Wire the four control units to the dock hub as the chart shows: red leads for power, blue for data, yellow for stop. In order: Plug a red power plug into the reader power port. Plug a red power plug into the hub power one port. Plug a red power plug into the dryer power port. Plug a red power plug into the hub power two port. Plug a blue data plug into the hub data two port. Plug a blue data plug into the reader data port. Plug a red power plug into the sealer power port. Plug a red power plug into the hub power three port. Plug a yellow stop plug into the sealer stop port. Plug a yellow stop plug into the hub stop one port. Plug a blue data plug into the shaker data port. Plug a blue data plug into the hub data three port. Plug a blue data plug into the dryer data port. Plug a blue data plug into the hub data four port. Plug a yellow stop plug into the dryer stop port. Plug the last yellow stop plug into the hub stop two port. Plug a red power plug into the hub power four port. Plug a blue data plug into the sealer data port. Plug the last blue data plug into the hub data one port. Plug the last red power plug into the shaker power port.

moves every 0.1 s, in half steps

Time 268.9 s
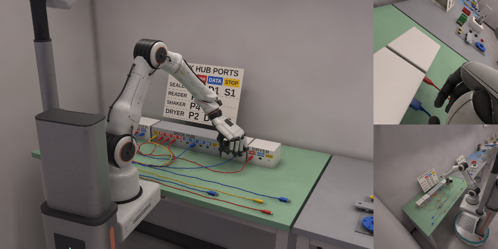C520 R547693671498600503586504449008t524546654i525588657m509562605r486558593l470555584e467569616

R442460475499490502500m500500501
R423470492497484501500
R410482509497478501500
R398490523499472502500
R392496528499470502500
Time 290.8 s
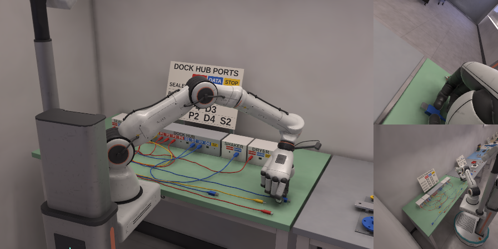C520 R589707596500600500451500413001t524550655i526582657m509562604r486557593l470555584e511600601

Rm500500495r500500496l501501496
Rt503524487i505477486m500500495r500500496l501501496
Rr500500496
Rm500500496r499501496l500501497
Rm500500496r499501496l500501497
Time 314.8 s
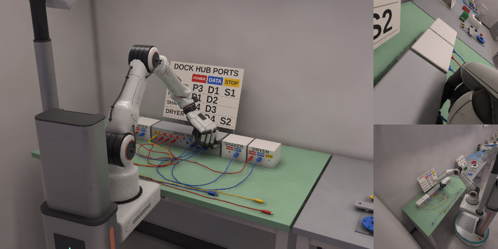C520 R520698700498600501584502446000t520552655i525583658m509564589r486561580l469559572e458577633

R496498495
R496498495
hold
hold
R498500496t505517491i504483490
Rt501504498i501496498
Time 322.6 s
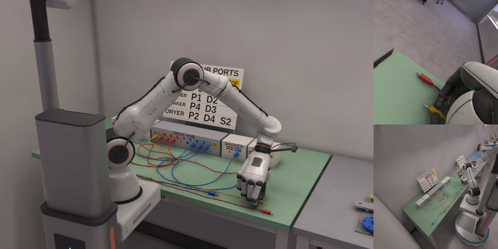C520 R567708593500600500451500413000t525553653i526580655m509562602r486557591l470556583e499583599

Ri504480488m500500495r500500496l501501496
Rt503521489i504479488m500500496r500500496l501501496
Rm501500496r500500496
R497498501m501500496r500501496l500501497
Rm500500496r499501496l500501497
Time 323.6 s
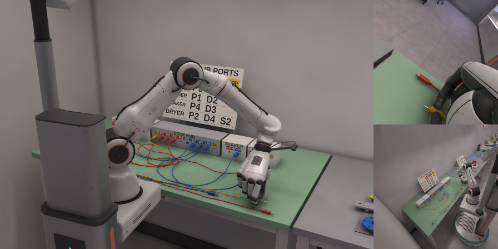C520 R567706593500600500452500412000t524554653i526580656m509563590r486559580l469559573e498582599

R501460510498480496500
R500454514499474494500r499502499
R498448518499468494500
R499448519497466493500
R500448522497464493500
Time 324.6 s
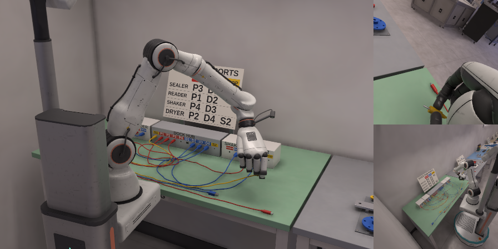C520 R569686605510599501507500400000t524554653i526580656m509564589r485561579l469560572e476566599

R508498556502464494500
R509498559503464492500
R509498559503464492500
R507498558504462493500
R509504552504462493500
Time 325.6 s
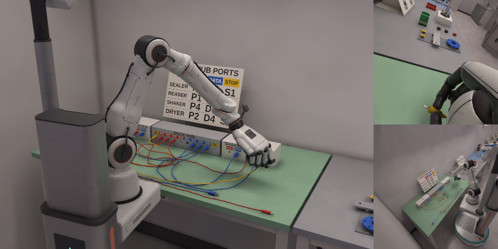C520 R574689634517597515570499429000t524555653i527580656m509564589r485561579l469560572e470564600

R507524526507466497500
R504520522507470497500
R503514514505480496500
R500510507504488498500
R499504504504494498500t505520489i504478486
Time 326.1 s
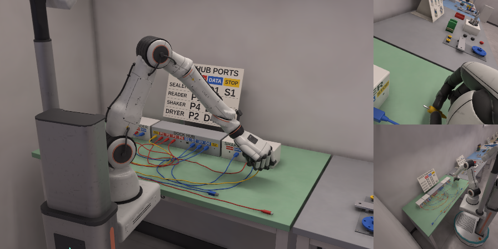C520 R575695641514596523587500450000t524555653i527580656m509564589r485561579l469560572e471564600

hold
hold
hold
hold
hold
R504500505497500505500
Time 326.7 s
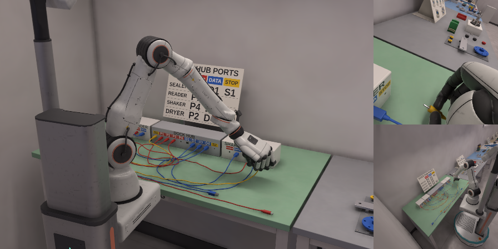C520 R575696642514596524587499451000t525554653i526580656m509564589r485561579l469560572e471564599

R510502514495500511500
R517506528492500519500
R523510537489498527500
R525512546488498528500
R525510546489496527500
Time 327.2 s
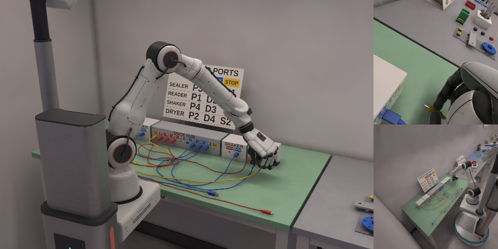C520 R580698649496599516586512450000t525554653i526580656m509564589r485561579l469560572e480571606

R521506541492496519500
R518502531497498512500
R512500522
R509498516
R507496514
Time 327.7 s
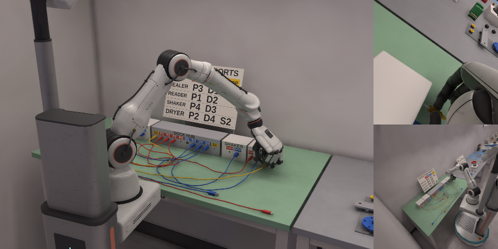C520 R583700657485598512585519451000t525554653i526580656m509564589r485561579l469560572e487578612

R507496514
R505498513
R505498513
R505498513500504500500
R505498513500506500500
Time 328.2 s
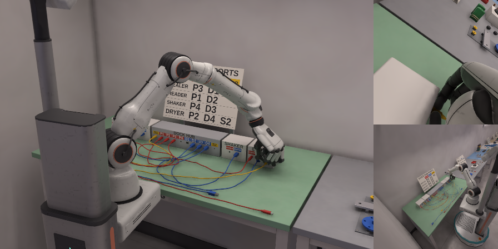C520 R585699660485598512585519451000t525554653i526580656m509564589r485561579l469560572e489581614

R506498516501506498500
R506498516501504498500
R506498516501504498500
R504498515
R502498511498500499500
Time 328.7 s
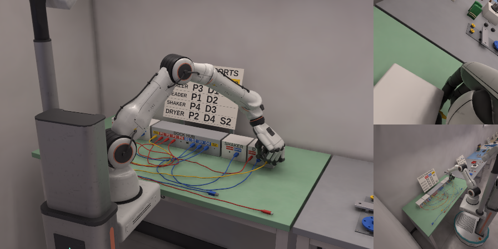C520 R587699663486598514582519446000t524555653i526580656m509564589r485561579l469560572e490583615

hold
hold
R499498504
R499498502
R497498498
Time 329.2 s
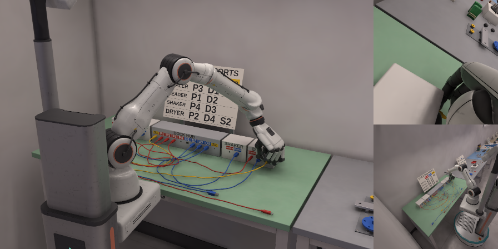C520 R587699663486598514582519446000t524555653i526580656m509564589r485561579l469560572e490582615

R495498497
R495498497
hold
hold
Rt502510496i502488494
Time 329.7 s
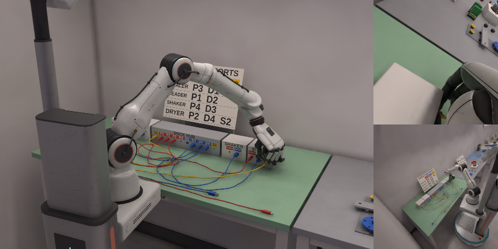C520 R586699663486598513583519447000t525554653i526580656m509564589r485561579l469560572e490582615

Rt499500500i500499500
Rt500499500i500501500
Rt500499499i500501499
Rt500498499i500501499
Rt500497500i500502500
Rt500496501i500502500
Ri500502500
hold
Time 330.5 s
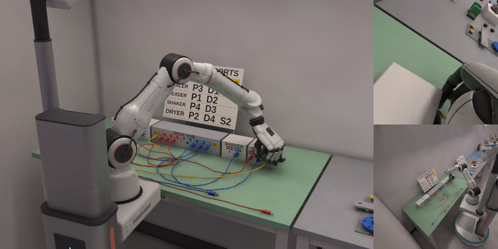C520 R586699662486598513582519447002t525551653i526584656m509564589r485561579l469560572e489582615

Rt500497501r501500500l499500500
R497500498
R494500494t500497501
R491498489t500497501
R487496484t499497501r499500500l501500500
R481490475
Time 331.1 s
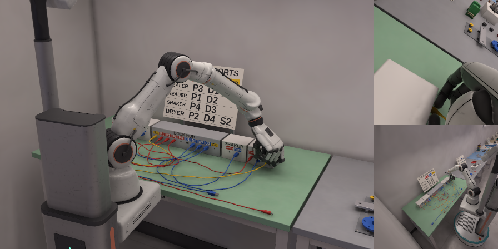C520 R585699660486598513582519447005t525549653i526585656m509564589r486561579l468560572e488580614

R476480467
R471466461t500500501m500499503r500499502l501500502
R464454461m500499508r500499505l502497507
R452452468499498502500m500499508r500498505l501498505
R437458482499494502500m499500509r500497509l501498507
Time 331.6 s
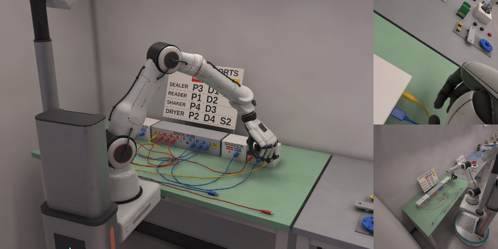C520 R575689651487598513583518447005t525548654i526585656m509563597r486559585l469557577e479570606

R422470498497488501500i500501500m500500503r500498507l500500504
R406482511497482501500m500500503r500499507l500500504
R397492520497476501500m500500503r500500503l500500502
R393496522497474501500r500500502l501500502
R392498521499474502500m500500503r500500501l501499501
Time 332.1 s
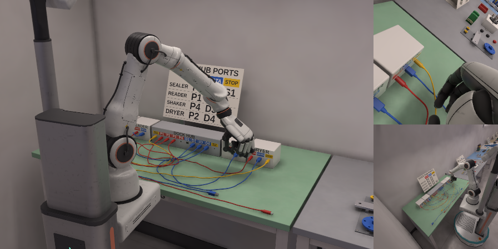C520 R548686654486599509592516464005t525548654i526586656m509562603r486557593l469557583e462561600

R392500521500472500500l501499501
R392500521500472500500m500500502l501499501
R391498523499472502500
R391498523499472502500
R391500523499472502500
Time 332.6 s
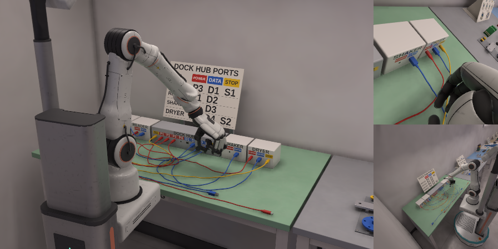C520 R519686660487599504598514489005t525548654i526586656m509562605r486557594l470556584e447556591

R393500522499472502500
R393500522502472501500
R391500523502472501500
R391500523499472502500
R392500521499472502500
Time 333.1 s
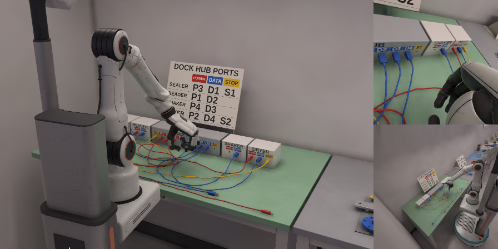C520 R493686665489599500599511511005t525548654i526586656m509562605r486557594l470556584e438554582

R392500521501472503500
R391500523501472503500
R392500524501472503500
R392500524501472503500
R391500523501472503500
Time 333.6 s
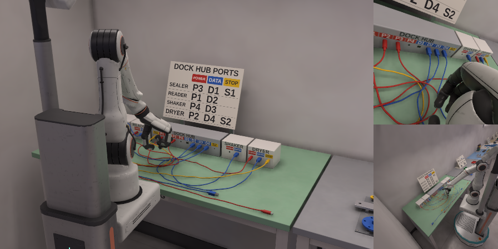C520 R461686672492600497592509538005t525548654i526586656m509562605r486557594l470556584e437554576

R391500523499472504500
R393500522499472504500
R392500524501472503500
R393500522501472503500
R393500522501472503500
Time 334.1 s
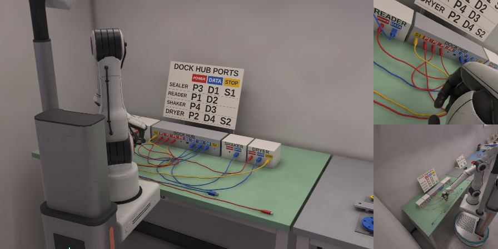C520 R435686677494600496581508558005t525548654i526586656m509562605r486557594l470556584e436554579

R393502522501472503500
R399510521501472503500
R407520520501472503500
R418532517501474503500
R433538513501476503500
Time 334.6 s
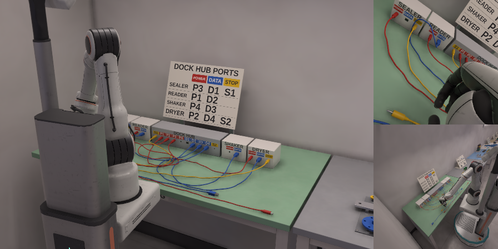C520 R409691682496600494564507577005t525548654i526586656m509562605r486557594l470556584e431555589

R450534510501480503500
R468524508501486503500
R482514505501492503500
hold
hold
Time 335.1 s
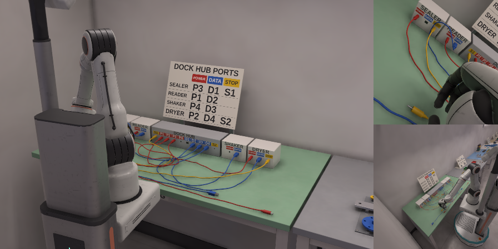C520 R401697684497600494555507583005t525548654i526586656m509562605r486557594l470556584e427557595

R501498498502500501500
hold
hold
R499504502
R495512504
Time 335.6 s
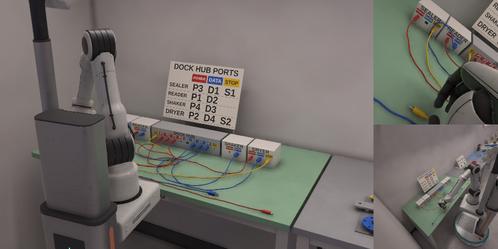C520 R401697684496600495555507583005t525548654i526586656m509562605r486557594l470556584e426557595

R487520508500498500500
R483526510
R486530510
R490530508502498501500
R495524504
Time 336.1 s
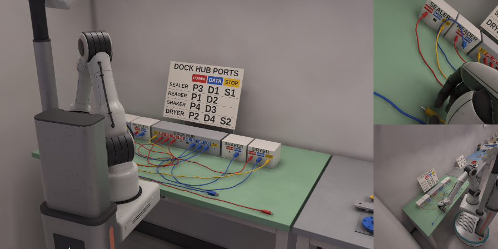C520 R397705687496600494554507584005t525548654i526586656m509562605r486557594l470556584e421559603

R498518499
R501512498
R501508498
hold
Ri499500501
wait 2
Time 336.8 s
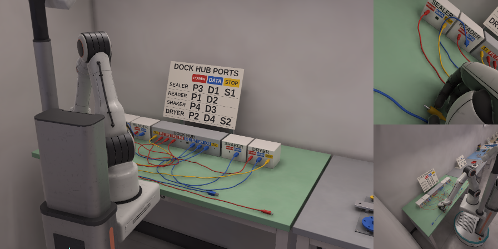C520 R396708687496600495553507584005t525548654i525586656m509562605r486557594l470556584e420560605

Rt500504501i501496501
Rt500504500
Rt500504500i500495500
Rt500504500i500495500
Ri499500500
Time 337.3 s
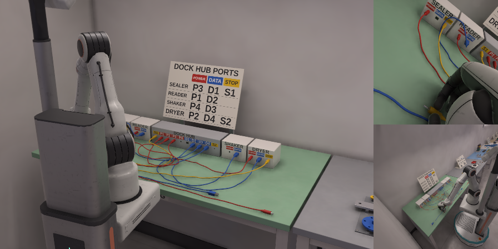C520 R396707687496600495553507584000t524551655i526581657m509562605r486557594l470556584e420560605

Rt501508496i502492496m500500498r500500498l500500499
Rt502517491i503483491m500499495r500500496l500500496
Rt503524486i505476485r500500496l501501496
Ri505477486m500500495r500500496l501501496
Rm500500495r500500496l501501497
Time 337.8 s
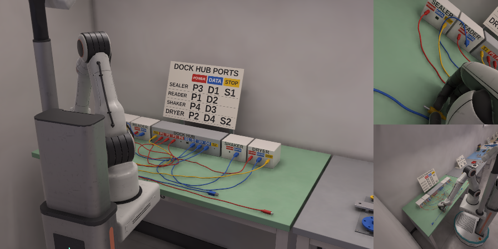C520 R396708687496600495553507584000t524554654i526579656m509562599r486557588l470557579e420560605

Rr500501496l501501497
Rm500500496r500501496l500501497
Rm500500496r500501496l500501497
R503500499
R504496498m500501496r499501497l500501497
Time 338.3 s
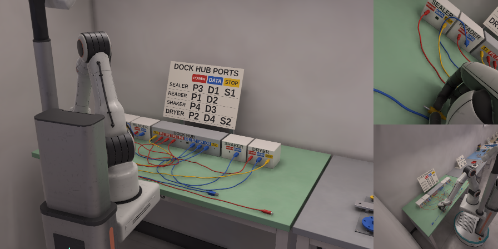C520 R396708687496600495553507584000t524554654i526579656m509562592r486558583l470558575e420560605

R506484499500502500500
R509468497500506500500i505477486m500502498r500502498l500501498
R517448497502512501500
R524432497503518502500m500501499r500502498
R537426496503524502500
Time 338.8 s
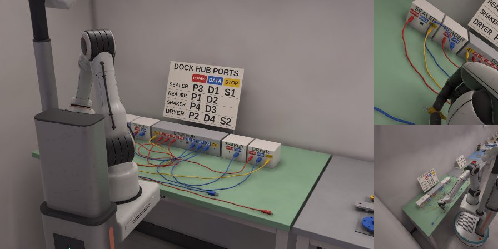C520 R400697687494600497561506579000t524554654i526579656m509564589r486560580l469559572e425557597

R551432493503526502500
R567448490503528502500
R587466489502530501500
R600484488503530499500
R607496488504530501500
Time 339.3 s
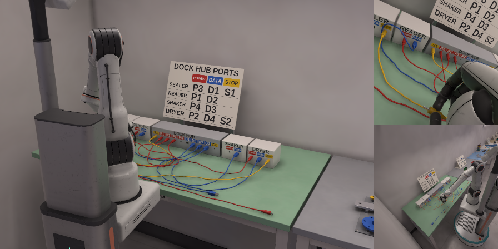C520 R419685685492600502579505561000t524554654i526579656m509564589r486561579l469559572e434555585

R614500485506530499500
R614500485506530499500
R611498485504530498500
R611500485504530498500
R611500485505530496500
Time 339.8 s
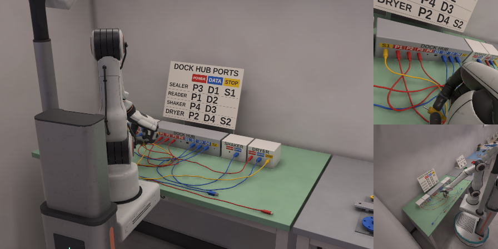C520 R452685681491599509593505535000t524554654i526579656m509564589r486561579l469559572e436554580

R611500485505532496500
R611498485506532494500
R611500485506530494500
R609500484505530496500
R611500485503532495500
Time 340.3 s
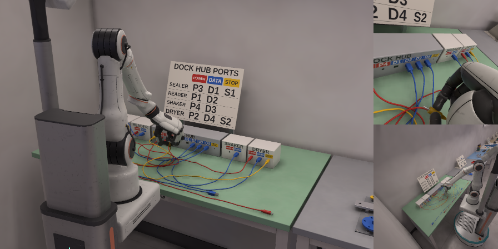C520 R481685678495599516600504508000t524554654i526579657m509564589r486561579l469559572e437554582

R607500488504532493500
R604504488504530493500
R597514488504530493500
R587524489504530493500
R574532490504530493500
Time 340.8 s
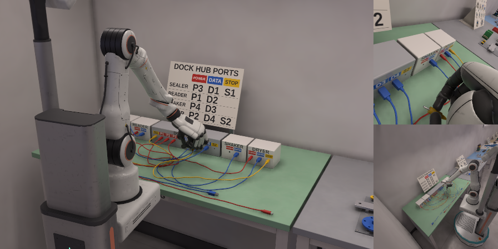C520 R508689676502598520598502481000t524554654i526579657m509564589r486561579l469559572e443556593

R559538491504528493500
R545534494503522495500
R529524496501514496500
R517512497501508496500
hold
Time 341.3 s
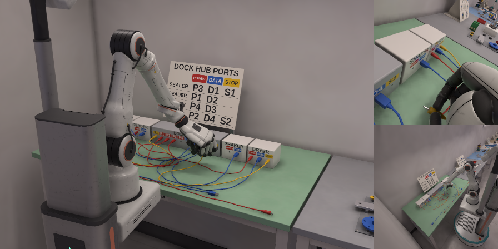C520 R517695675507597521595500468000t524554654i526579657m509564589r486561579l469559572e449559603

R501500498
hold
hold
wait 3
R501500498
hold
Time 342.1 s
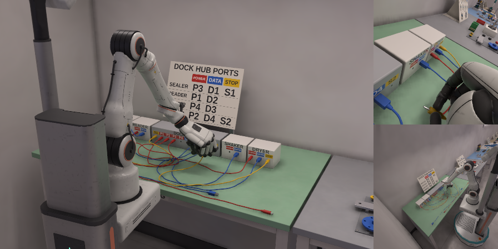C520 R517696675508597521595499467000t524554654i526579657m509564589r486561579l469559572e449559604

hold
R499498497
R501498498500502500500
R502500504499504504500
R507502512497506508500
R514504522494512516500
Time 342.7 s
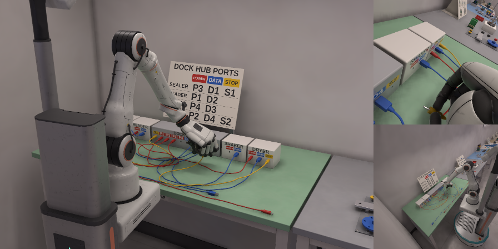C520 R518696676505598520593503463000t524554654i526579657m509564589r486561579l469559572e450560605

R520506531494516523500
R523508534495518525500
R523508537497518527500
R521508536499516523500
R519506532499512519500
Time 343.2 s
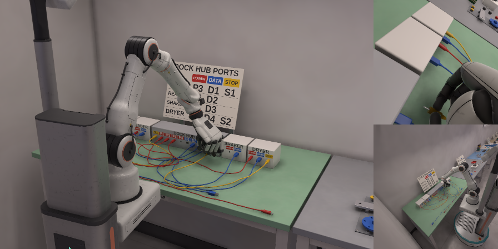C520 R522699685487598517584520449000t524554654i526579657m509564589r486561579l469559572e459566616

R517502526499506512500
R514498519
R509498516
R507498514
R508498513
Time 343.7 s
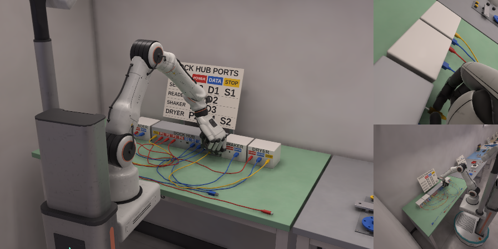C520 R526699691482597517581524447000t524554654i526579657m509564589r486561579l469559572e463570621

R508498510
R507498512503502499500
R507498512503504499500
R507498512500504500500
R507496514500504500500
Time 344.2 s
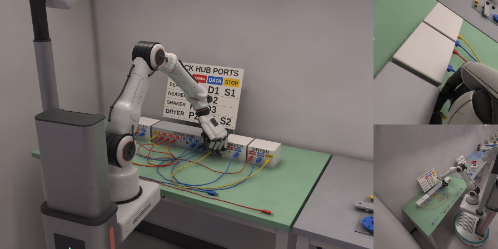C520 R528699695483597517580524445000t523554654i526579657m509564589r486561579l469559572e464572624

R506498516501506498500
R506498516
R505496513501502498500
R505496513500502500500
hold
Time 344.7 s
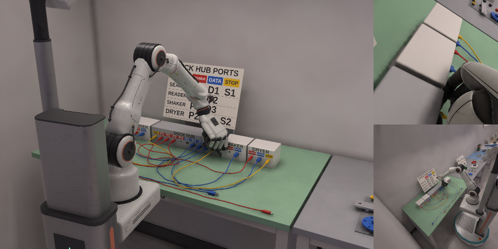C520 R528699696484597518578524442000t522554654i526579657m509564589r486561579l469559572e465573625

hold
R501498503
R500498500t507523488i505477485
R499498497
R499498494
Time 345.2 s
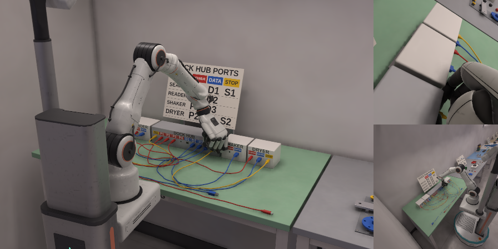C520 R528699696484597518578524442000t523554654i526579657m509564589r486561579l469559572e465573625

R499498494
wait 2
Rt503512494i502488493
Rt499500500i500499500
Rt500499500i500501500
R498500496t500499500i500502500
Rt500499499i500502499
Rt500498500i500502500
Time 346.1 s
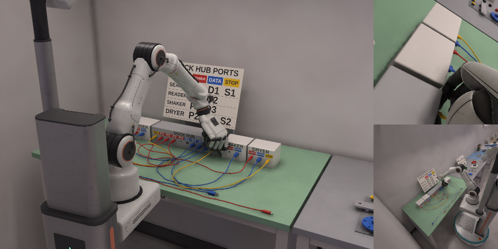C520 R528699696484597518578524442000t523551654i526581657m509564589r486561579l469559572e465573625

Rt500495500i499506500m500498506r500500504l501498504
Rt501494501i499504500m500499508r500498505l500498505
Rt501494501m500499508r500497510l501497508
Rm499500509l500499505
R497500498m499500503r499500505l500500504
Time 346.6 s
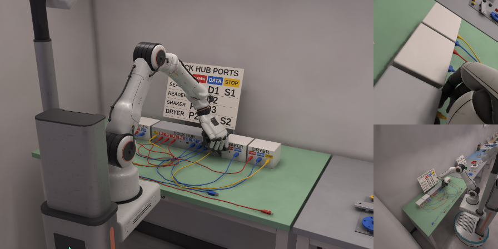C520 R528699695483597518578524442006t524546654i525586657m509562599r486557589l469556580e465573625

R496500495m500500503r500500503l500500502
R491498489m500500503r500500503l501500502
R485496483l501500502
R481490475m500500503r500500502l501500502
R476480467t500499501m500500502
